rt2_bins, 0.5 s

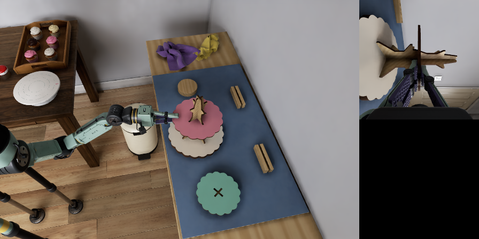R 814 121 139, 97 -23 1, -1 0 100, 5. Base. Camera 716 -473 999, 11 55 -82, 98 -19 0

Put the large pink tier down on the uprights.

0 127 128 121 128 128 128 255 128 128 128
